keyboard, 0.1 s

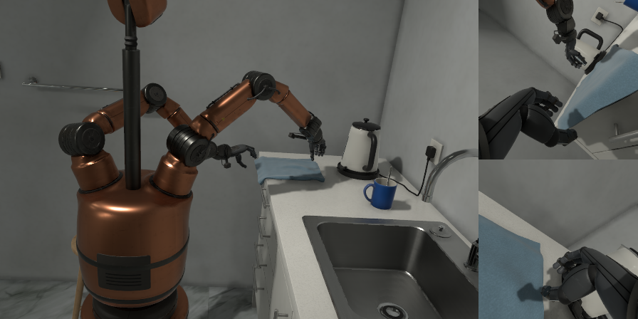R 372 610 1715, 10 98 17, 51 -20 84, 35, tips 13 16 104, 18 63 105, 3 63 105, -10 63 102. L 93 651 1705, 57 74 35, -64 67 -38, 45, tips 13 -10 104, 18 -69 105, 3 -68 105, -11 -69 102. Camera 1590, 3 35 93, 100 -7 0

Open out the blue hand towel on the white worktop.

R> d1 f2 w24 k2 e1 j1 x1 L> d1 f6 w22 q1 l1
